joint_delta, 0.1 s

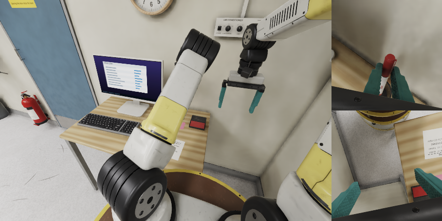R joints -14 11 0 108 -10 64 19, 505 -90 348, 0 0 -100, 0 100 0, 110. L joints -23 54 -43 79 19 15 12, 864 254 229, 62 29 -73, 42 -91 0, 19. Camera -52 28 674, 77 26 -58, 32 -95 0

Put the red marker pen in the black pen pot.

L480517499570523369498495
